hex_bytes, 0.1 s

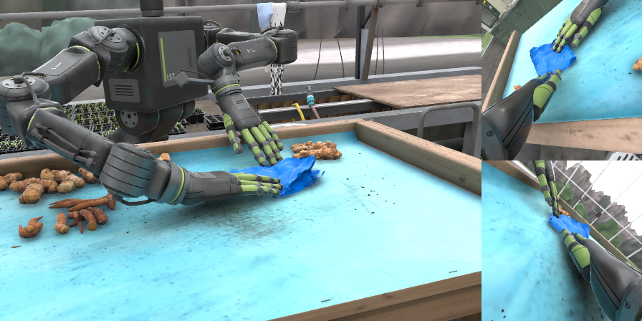R -33 328 666, 31 93 21, 78 -38 50, 29, tips 56 104 74, 27 142 98, 5 154 101, -17 144 99, -40 123 85. L -19 280 888, -6 100 8, -60 -10 79, 30, tips 55 -104 75, 27 -144 97, 4 -153 101, -18 -145 98, -40 -123 85. Camera 1181, -1 31 95, 100 5 0

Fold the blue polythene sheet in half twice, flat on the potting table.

800800800800800800B3D8008008008008008008008008008008008008008008008028117C0800800800B2A800800800800800800800800800800800800800800800
